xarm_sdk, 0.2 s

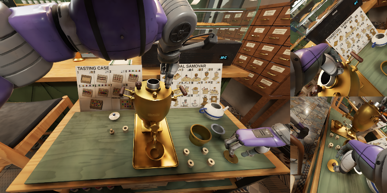R 316 -402 69, 0 0 -100, 46 89 0, 28, tips 15 26 124, 23 68 125, 6 68 126, -10 40 66. L 525 -153 288, 0 1 -100, -94 35 0, 20, tips 16 -29 124, 23 -64 125, 6 -64 125, -10 -40 59. Base. Head -8 37. Camera 195 -12 479, 79 -11 -60, -14 -99 0
right.set_servo_cartesian([315.8, -402.0, 69.3, 180.0, -0.2, 152.7])
right.set_gripper_position(244)
right.move_thumb(15.0, 25.5, 124.5)
right.move_index(23.3, 68.0, 125.4)
right.move_middle(5.8, 68.1, 125.5)
right.move_ring(-9.8, 40.2, 66.1)
left.set_servo_cartesian([525.3, -152.9, 288.2, 179.7, 0.5, -110.6])
left.set_gripper_position(175)
left.move_thumb(15.7, -29.4, 124.3)
left.move_index(23.4, -64.0, 125.4)
left.move_middle(5.9, -64.4, 125.1)
left.move_ring(-9.7, -40.4, 59.1)
base.move(0.0, 0.0, 0.0)
head.move(-8.0, 37.1)

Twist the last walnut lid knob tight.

right.set_servo_cartesian([316.1, -402.2, 69.2, 180.0, -0.2, 152.7])
right.move_thumb(15.1, 25.6, 124.5)
right.move_index(23.4, 68.1, 126.1)
right.move_middle(5.8, 68.1, 125.6)
right.move_ring(-9.8, 40.2, 66.2)
left.set_servo_cartesian([526.5, -151.1, 287.2, 179.5, -0.2, -139.6])
left.set_gripper_position(43)
left.move_thumb(14.7, -35.4, 122.3)
left.move_index(22.8, -60.3, 124.5)
left.move_middle(6.0, -61.3, 124.1)
left.move_ring(-9.7, -41.4, 58.1)
